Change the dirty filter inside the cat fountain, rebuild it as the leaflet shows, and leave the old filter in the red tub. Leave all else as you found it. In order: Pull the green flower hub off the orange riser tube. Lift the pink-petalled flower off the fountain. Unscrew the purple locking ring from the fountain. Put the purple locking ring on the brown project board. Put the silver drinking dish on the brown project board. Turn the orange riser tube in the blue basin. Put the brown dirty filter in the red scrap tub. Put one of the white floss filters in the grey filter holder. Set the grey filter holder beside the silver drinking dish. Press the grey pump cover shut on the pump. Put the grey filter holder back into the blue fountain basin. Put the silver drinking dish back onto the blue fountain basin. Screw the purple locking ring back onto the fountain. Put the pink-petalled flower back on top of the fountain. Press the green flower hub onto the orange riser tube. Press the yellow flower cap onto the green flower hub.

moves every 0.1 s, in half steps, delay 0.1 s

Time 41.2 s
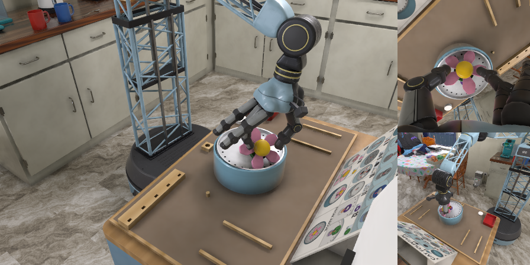C535 R537629419480598492405478476059t500458676i530624657m500540678r470624657e469512490

R498508500
hold
hold
hold
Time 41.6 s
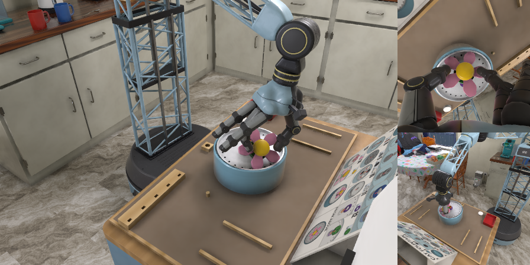C535 R537630419480598492405478476059t500458676i530624657m500540678r470624657e469513490

Rt500502500m500498500
R498500502m500497500r500499501
Rt500504500i500494505m500494499r500494505
Rt500504500i500493506m500494499r500493506
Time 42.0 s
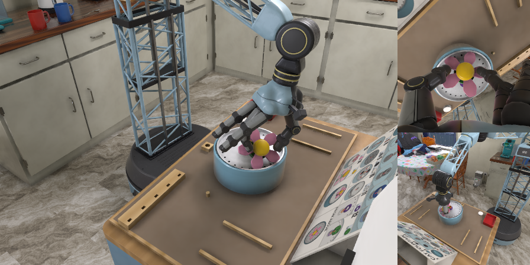C535 R536630419480598492405478476057t500459676i530624657m500539678r470624657e469513490

R500500500t500504499i500492506m500494499r500492506
Rt500504500i500492506m500495500r500492506
Rt500504500i500492506m500495500r500492506
Rt500503500i500493505m500497500r500492505
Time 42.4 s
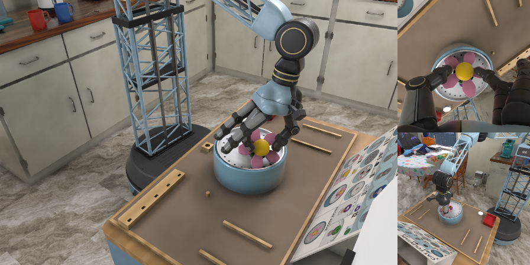C535 R536630419480598492405478476048t500463675i530615665m500534677r470615665e469513490

Rt500504500i500493505m500496500r500493504
Ri500495503m500495499r500495503
Rt500504499i500496502
Rm500495499
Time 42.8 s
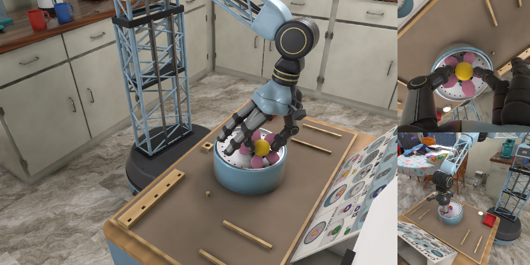C535 R536630419480598491405478476043t500466675i530607670m500532677r470607670e469513490

Rt500503500r500499501
Rm500495500
Rt500502500
Rt500503500
Rm500494499r500499500
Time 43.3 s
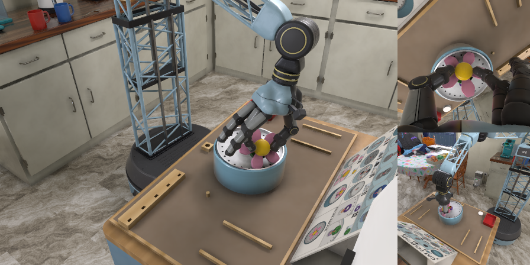C535 R536630419480598491405478476041t500467676i530605671m500531678r470606671e469513490

hold
hold
hold
Rt500505499i500498501m500491498r500499501
R500498502i500495503r500495503
